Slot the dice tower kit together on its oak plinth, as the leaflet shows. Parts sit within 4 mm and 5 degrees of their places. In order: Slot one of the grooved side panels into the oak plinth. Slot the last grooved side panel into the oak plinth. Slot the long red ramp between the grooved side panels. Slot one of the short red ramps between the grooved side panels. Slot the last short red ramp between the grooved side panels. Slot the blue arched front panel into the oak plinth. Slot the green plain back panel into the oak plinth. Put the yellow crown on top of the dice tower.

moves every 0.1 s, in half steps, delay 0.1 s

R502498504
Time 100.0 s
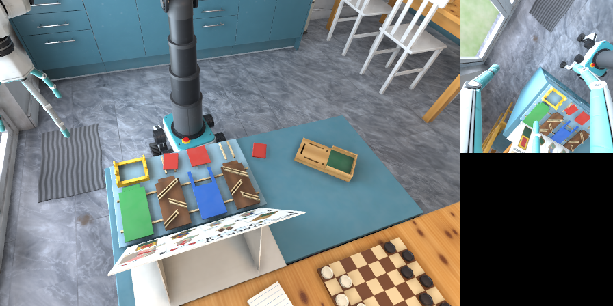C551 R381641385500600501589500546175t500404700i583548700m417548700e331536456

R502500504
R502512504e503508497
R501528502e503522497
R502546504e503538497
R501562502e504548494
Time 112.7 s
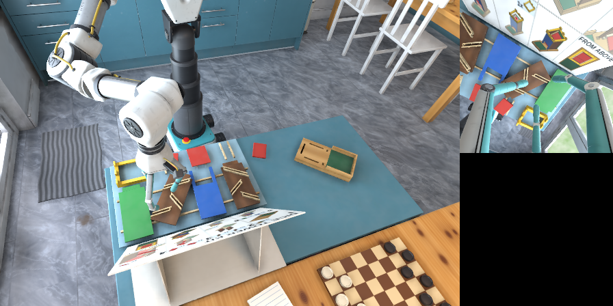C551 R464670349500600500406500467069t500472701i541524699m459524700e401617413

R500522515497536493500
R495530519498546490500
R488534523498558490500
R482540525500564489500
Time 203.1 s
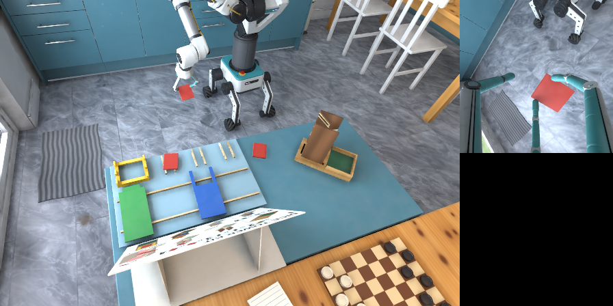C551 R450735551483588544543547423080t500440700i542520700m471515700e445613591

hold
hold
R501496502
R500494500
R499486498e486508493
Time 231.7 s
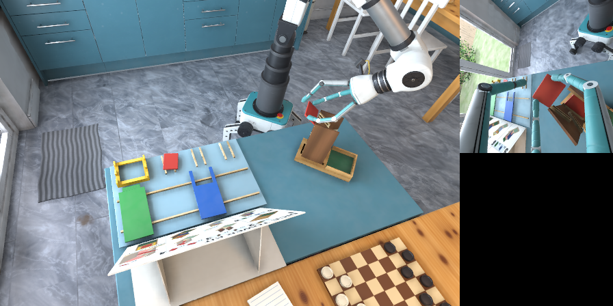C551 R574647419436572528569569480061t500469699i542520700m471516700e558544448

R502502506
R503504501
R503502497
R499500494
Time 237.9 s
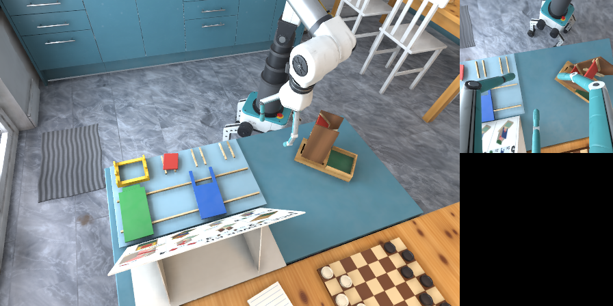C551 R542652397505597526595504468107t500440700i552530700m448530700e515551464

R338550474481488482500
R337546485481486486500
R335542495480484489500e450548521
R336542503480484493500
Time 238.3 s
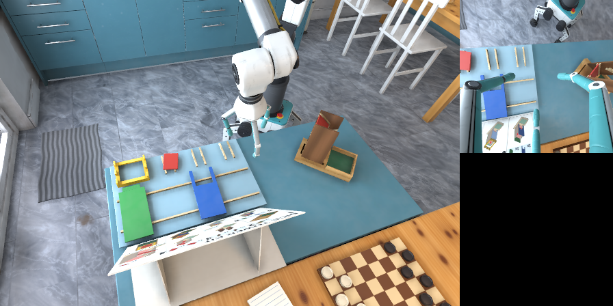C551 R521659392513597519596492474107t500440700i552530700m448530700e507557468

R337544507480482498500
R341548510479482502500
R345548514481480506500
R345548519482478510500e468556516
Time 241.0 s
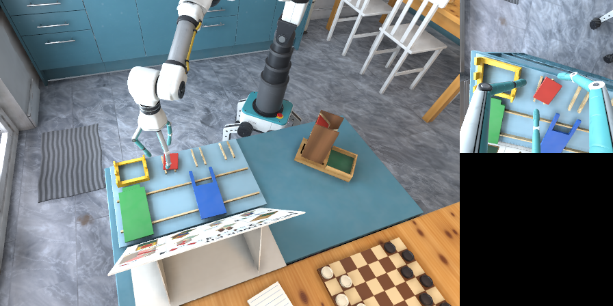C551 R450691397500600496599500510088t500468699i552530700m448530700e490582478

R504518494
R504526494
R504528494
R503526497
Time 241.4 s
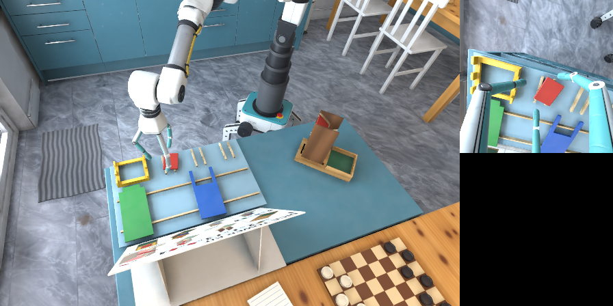C551 R450694396500600496599500510088t500468699i552530700m448530700e491585477

R502524499
hold
R503508503
hold
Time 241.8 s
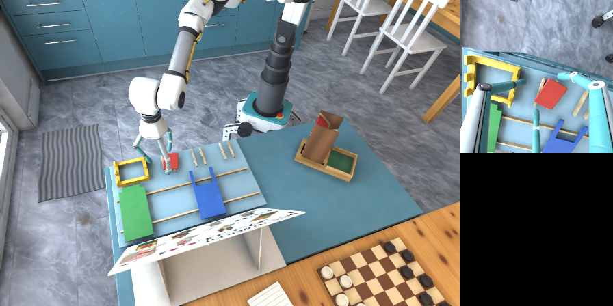C551 R450698396500600496599500510088t500468699i552530700m448530700e491588475

hold
hold
R503498503502502499500i489494500m511493500
Ri480488500m521488500
Ri481489500m520488500
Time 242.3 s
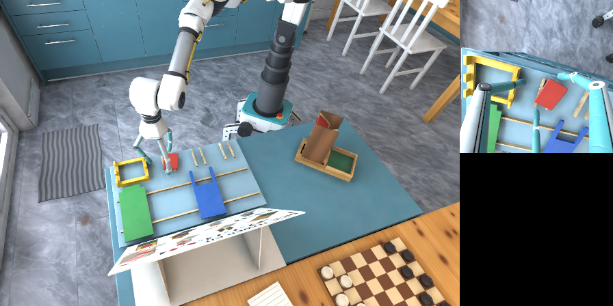C551 R450698396500600496600500510078t500468699i545526700m454526700e491589475

Ri483490500m518490499
Ri480492498m520490498
Ri480494498m520493498
Ri481497498m519496498
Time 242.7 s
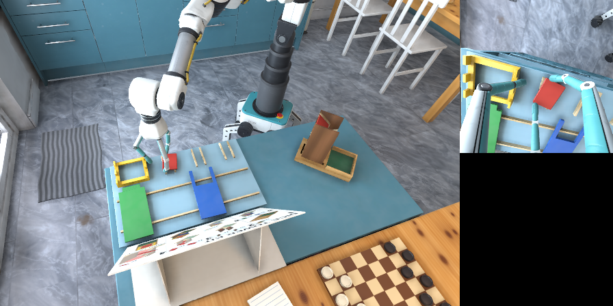C551 R450698396501600497600499510064t500468699i538517701m462517700e492589475

R502500504501500502500i481498498m518496498
R503502503m516497499
hold
hold
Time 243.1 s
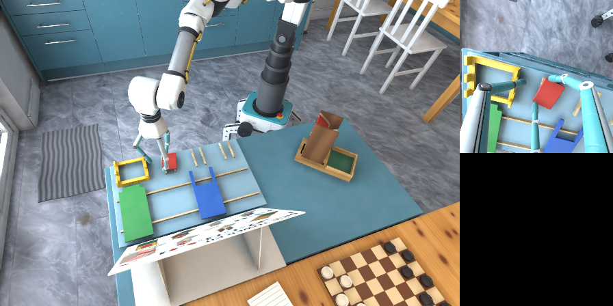C551 R450698396501600496600500510062t500468699i537516701m463517701e491589475

hold
R505482502
R504460500
R504436500
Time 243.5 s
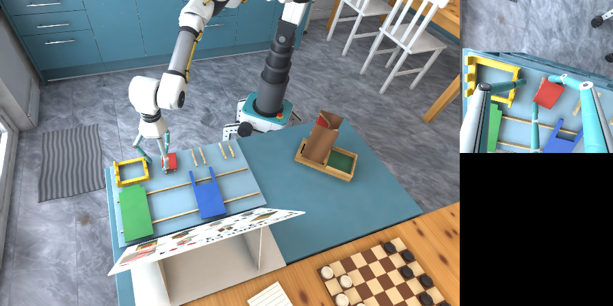C551 R450697396500600497600500510062t500468699i536516701m463518702e491589475

R503418503e506462499
R504406505e507456501
R504400505e507456501
R504408505e508466499
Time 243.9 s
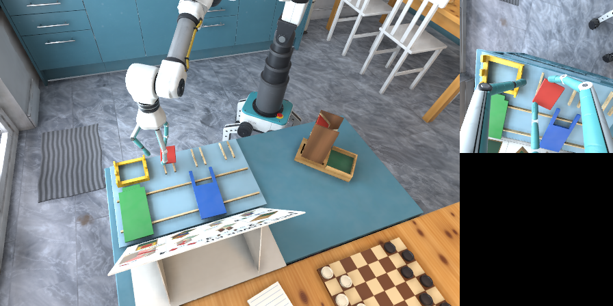C551 R450683396500600497600500509062t500468699i536516701m462518702e491579477

R503424503
R502450504
R503472503
hold
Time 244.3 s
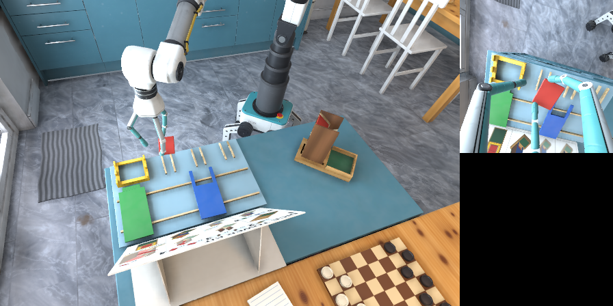C551 R450674396500600497600500510062t500468699i536516701m462518702e492574479

hold
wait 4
R507496501
hold
hold
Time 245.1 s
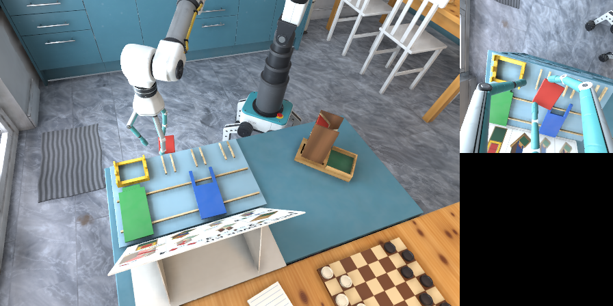C551 R451674396500600497600500510062t500468699i536516701m462518702e492574479

hold
hold
R503498503 B499499501
B494497504
B486493508
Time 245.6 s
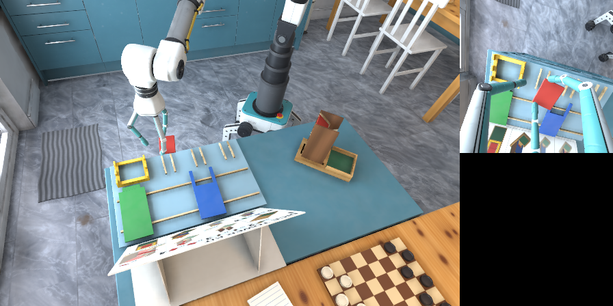C551 R451673395500600497600500510062t500468699i536516701m462518702e491574478

B477489513
B469485517
B462482521
B456479525
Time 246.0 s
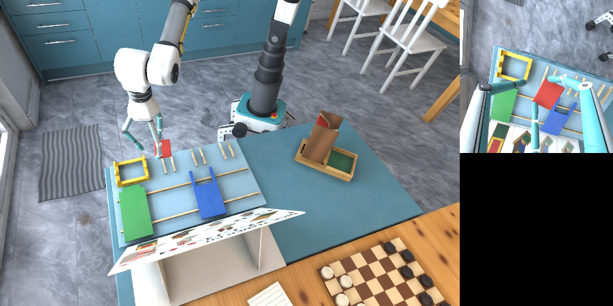C551 R446674388500600497599500515062t500468699i536516701m462518702e483575472

B451476529
B446473532
B442471534
B438469536
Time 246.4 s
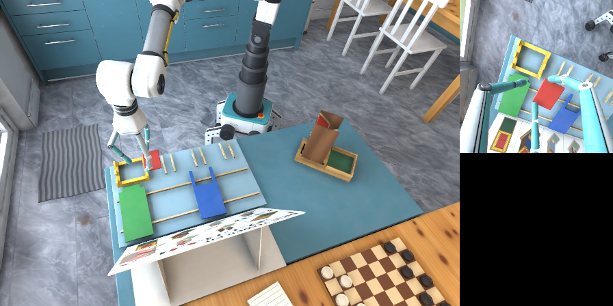C551 R440674374501600497597500524062t500468699i535516701m462518702e469575461

B436468537
B435468537
B436468537
B437468537
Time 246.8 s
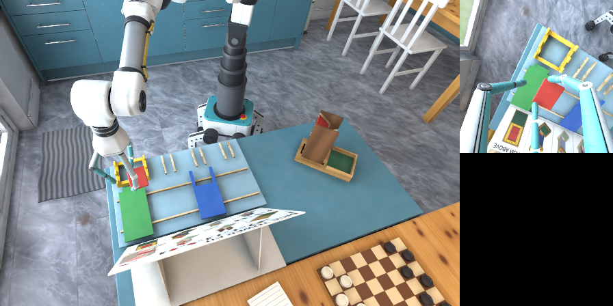C551 R434674358501600497594500533062t500468699i535516701m462518702e456575450

B438469536
B441471534
B445473532
B450475529
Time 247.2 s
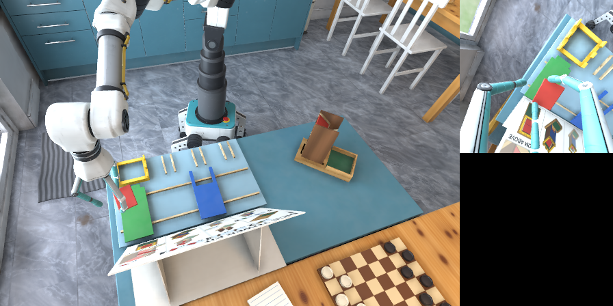C551 R428674339501600497590500543062t500468699i535516701m462518702e438574431

B456478526
B463482522
B470485517
B477489513
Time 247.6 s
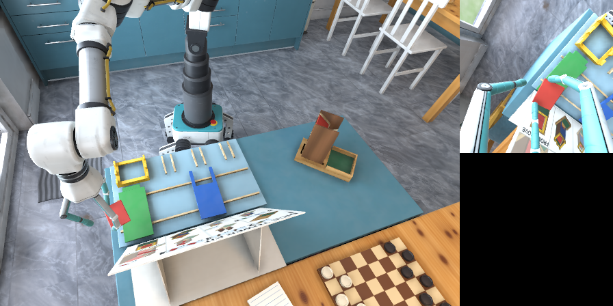C551 R427674327501600497587500549062t500468699i535516701m462518702e430574420

B484493509
hold
hold
hold
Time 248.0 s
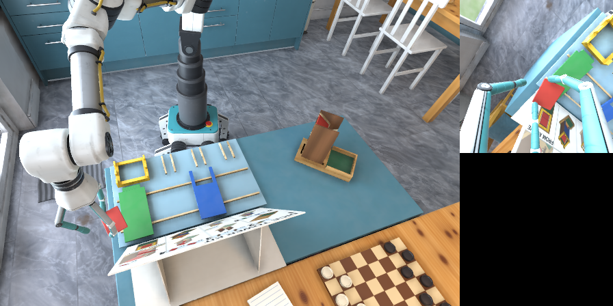C551 R426674325501600497586500551062t500468699i535516701m462518702e428573418

R502496506
hold
hold
hold
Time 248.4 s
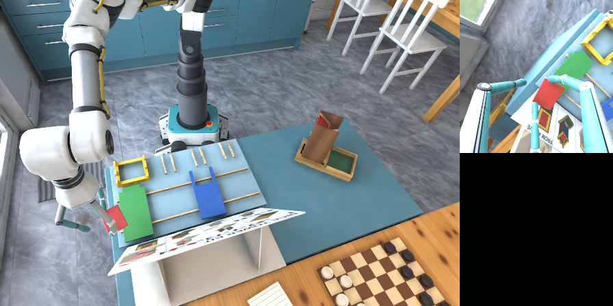C551 R426673325501600497586500551062t500468699i535516701m462518702e428574418

hold
hold
R528486505501492502500
R555474507503482501500
R591458509503470503500
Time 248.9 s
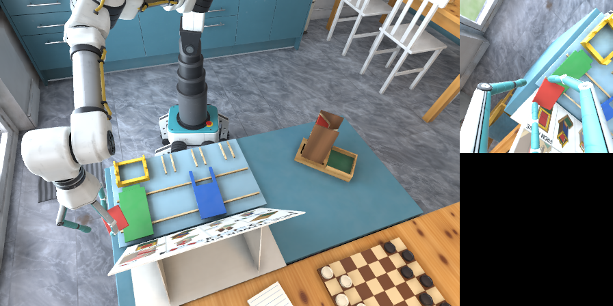C551 R429673325501600498585500553062t500468699i535516701m462518702e429573418

R618446512503460503500
R641442518504452505500e546468485
R656442524503446503500e549466483
R663444530501444502500
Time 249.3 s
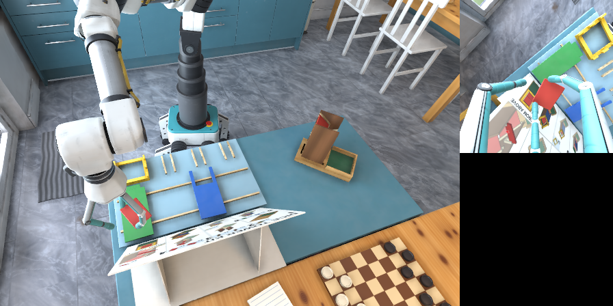C551 R449665327499600500570501571062t500468699i535516701m462518702e433566417

R666446531500444500500
R663446534497444499500
R663448534497444499500
R660450533495446498500
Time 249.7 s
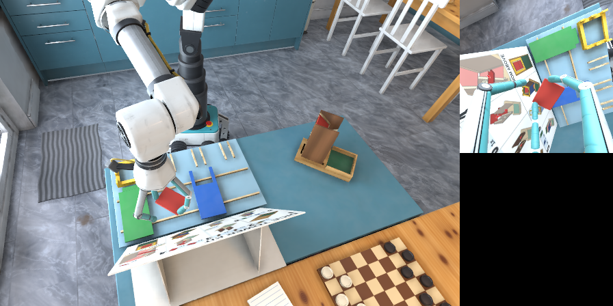C551 R474657331499600499546502589062t500468699i535516701m462518702e438561416

R660450533494446496500e549496481
R658448534493448494500
R659446536491448493500
R657446541491450493500
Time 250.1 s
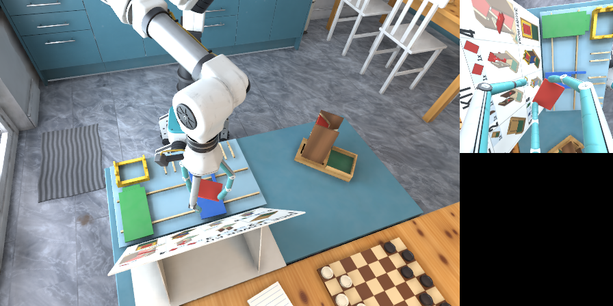C551 R499649335501600495519504598062t500468699i535516701m462518702e444559415

R654446545490450491500
R650444551488450492500
R648442556487450490500
R648442561486452488500
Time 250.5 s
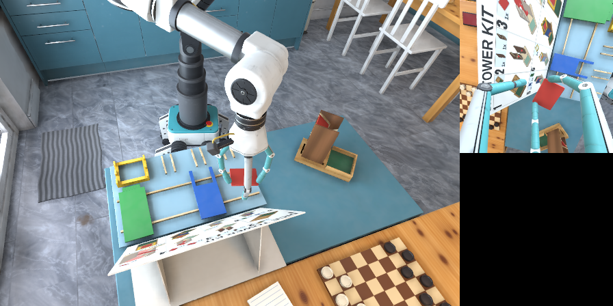C551 R523641341507599490493510599062t500468699i535516701m462518702e449560412

R649442564486452487500
R650444566484452487500e548514479
R650446566484452487500e552516480
R646448572483454486500
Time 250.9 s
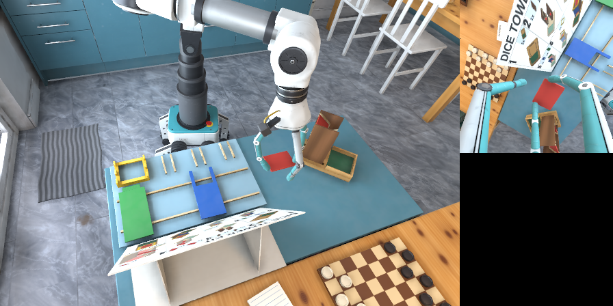C551 R547632350516598485468519593062t500468699i535516701m462518702e455561410

R644450577482454484500
R642450583481454482500
R640450588481454482500
R636446594481454482500
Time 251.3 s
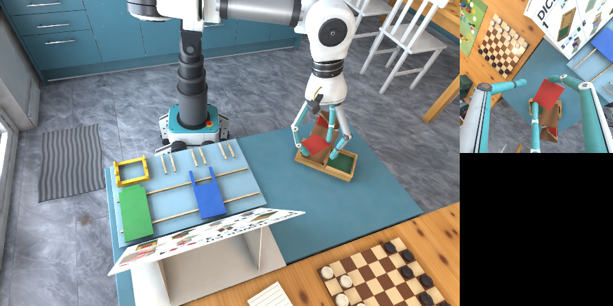C551 R571625362527594481449531580062t500468699i535516701m462518702e463564407

R630444599479454481500
R622448606478454479500
R616458609478456479500
R605492607480458478500
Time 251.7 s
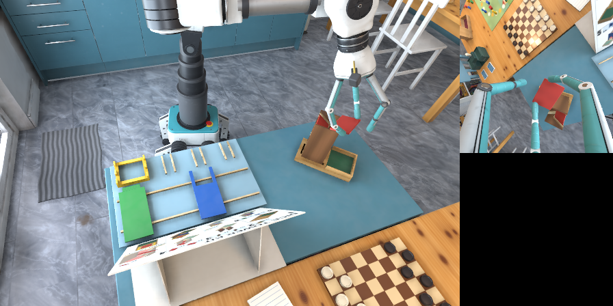C551 R591617377541589479435545561062t500468699i535516701m462518702e471569404

R591532600481462480500
R571582585483468481500
R557618571487474484500
R547644563487478486500
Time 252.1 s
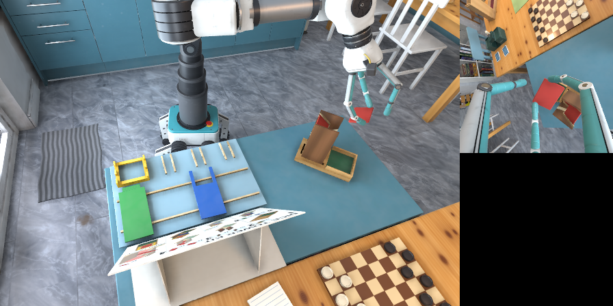C551 R606626390553582478430556544062t500468699i535516701m462518702e475573403

R542656556491480489500
R530646550492482491500
R516626543494484492500
R498600536
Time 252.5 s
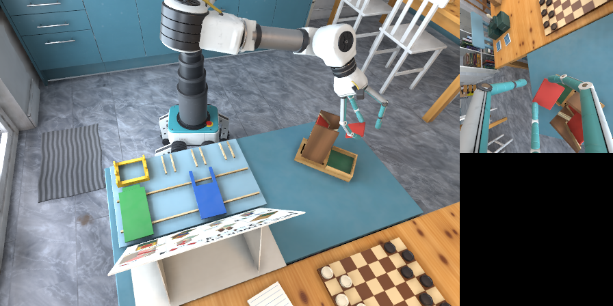C551 R612646397558579479429561535062t500468699i535516701m462518702e477576402

R485574526
R482548519
hold
R493508505499500498500
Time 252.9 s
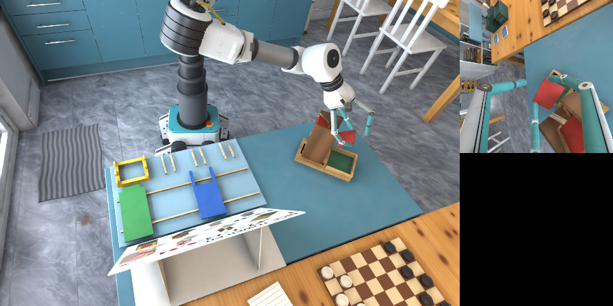C551 R611658401561577481430563532061t500468699i535516701m462516702e478577402

hold
hold
hold
hold
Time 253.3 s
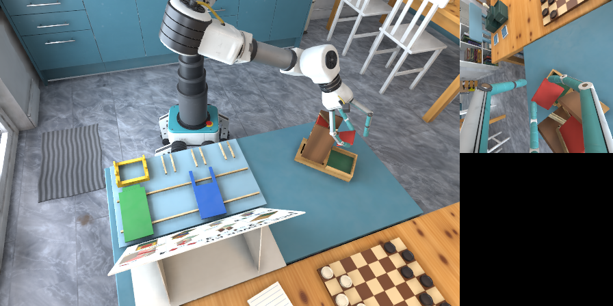C551 R610658401561577481430563533061t500468699i535516701m462514702e478577402

R497502508498496501500
R497504514496494500500
R497506519496492500500
R496508521496490500500
R497510523496490500500
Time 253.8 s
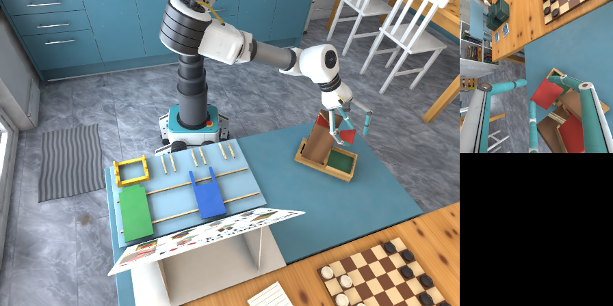C551 R611659403562577482429564530060t500468699i535517701m462510702e478577402

R494510522496492500500
R493510518496494500500m517507498
R489512516i484497498m516509498
R488512514i484496498m514511499
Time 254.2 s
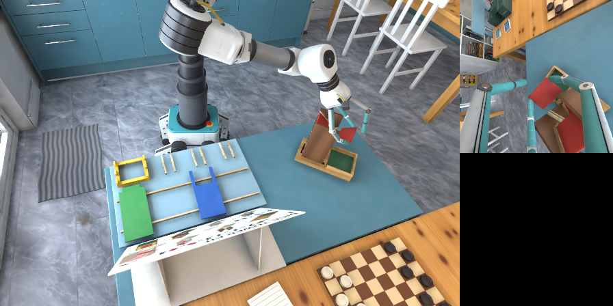C551 R610659405562576483428564527059t500468699i536518701m464502701e478577402

R491512515i485495498m513513499
R492512512499502498500i486495498m511515500
R489514509501506497500m510516500
R485516504503508497500
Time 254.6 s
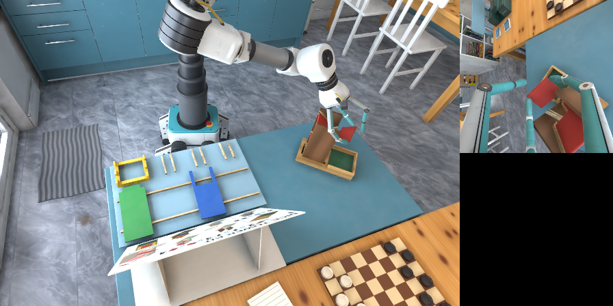C551 R610660406563576483429564529059t500468699i537518702m465499700e478577402

R482516503503510497500
R482518503501508497500
R484518503499506498500
R486518502
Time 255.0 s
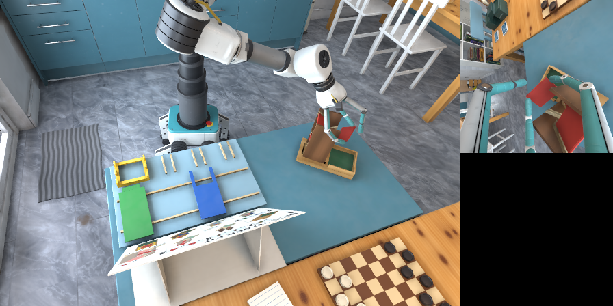C551 R608660406563576483432565536059t500468699i536517701m464497700e477576402

hold
R490516502496500502500
R493516503
hold
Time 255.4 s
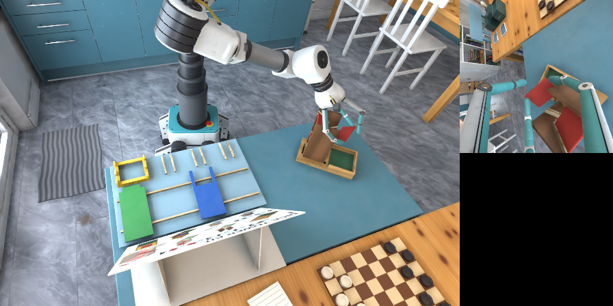C551 R608661406563576483433564538059t500468699i535517701m464495699e476576402

R493514503
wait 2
R496510502
R500506500
R506502499
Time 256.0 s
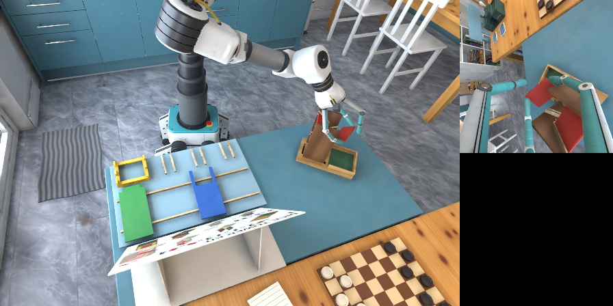C551 R608661406563576483433564538059t500468699i535517701m463496699e477576402

R508498499
R510496498
R509494496
R509492496
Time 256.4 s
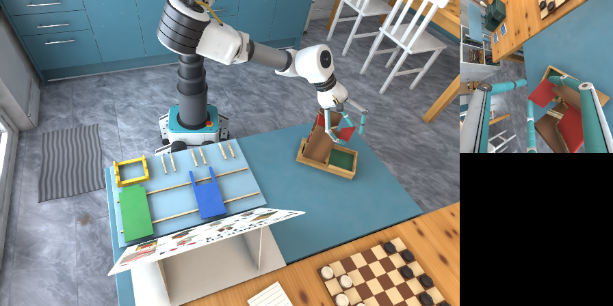C551 R610660405562576483432564537060t500468699i535517701m462507701e478577402

R509490496i487496498
R509488496i487497498m513503498
R511486495i487499498m514498498
R512484497i487500499m514495498
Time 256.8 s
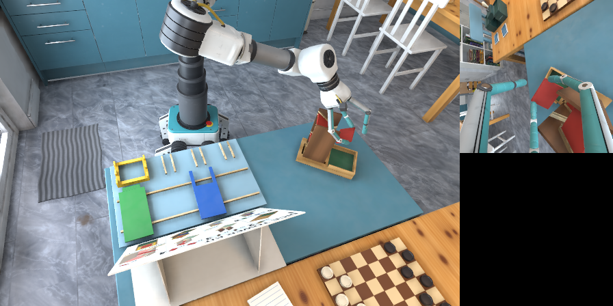C551 R611659404562576482432564536061t500468699i535516701m462514702e479578402

R513484499i488501499m514493498
R509488501497500499500i488502499m515493497
hold
R501494502
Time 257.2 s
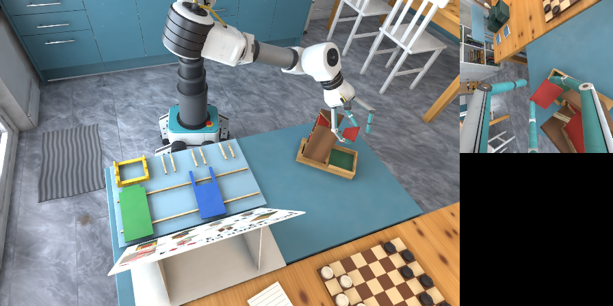C551 R613657404562576481432565535061t500468699i535520702m462509701e480579402

hold
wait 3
R496496502
R494496501
hold
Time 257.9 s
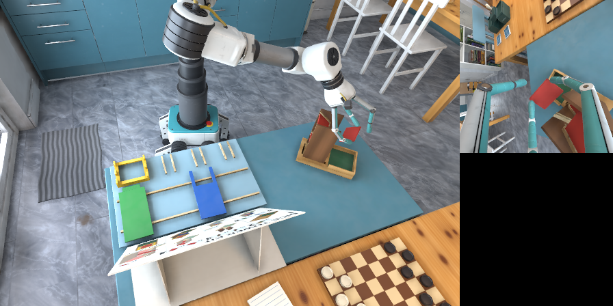C551 R613657404563576481432565535061t500468699i535521702m462508701e480579402

hold
hold
hold
R500498504501494506500e506512498
R501500508498486512500
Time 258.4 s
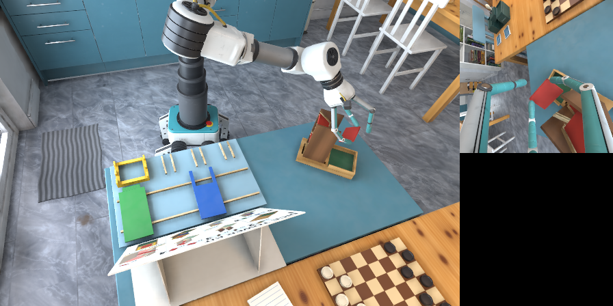C551 R613657404562576481432564535061t500468699i535521702m462508701e479579402

R506504513496478521500
R507510517494472527500
R508512518494468531500
R509510520496468530500
